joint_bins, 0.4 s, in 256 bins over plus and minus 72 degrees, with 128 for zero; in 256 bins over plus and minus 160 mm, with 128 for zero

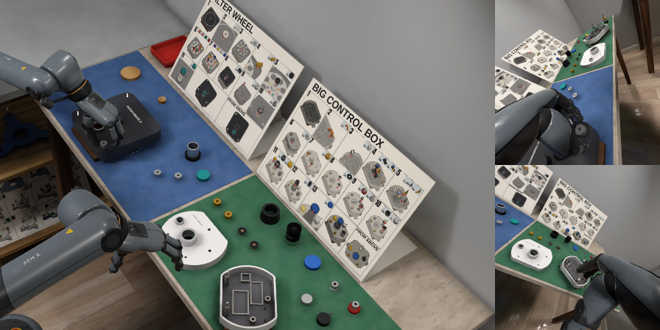R joints 74 121 -61 120 -78 60 -156, 465 -317 1073, 0 0 -100, 100 0 0, 96, tips 17 -13 122, 29 106 123, 6 107 125, -18 107 121. L joints 18 75 -18 139 68 -66 23, 480 185 931, 0 0 -100, -80 60 0, 28, tips 17 -24 124, 26 -69 125, 6 -69 124, -13 -40 66. Torso joints 580. Base. Camera 291 -1117 2180, 30 64 -71, 93 -35 8

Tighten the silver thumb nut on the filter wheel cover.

128 128 128 128 128 128 128 255 128 128 128 128 128 128 128 128 128 128 128 128 130 125 121 133 106 118 161 75 128 128 128 128 128 128 128 128 128 128 128 128 128 128 128 128
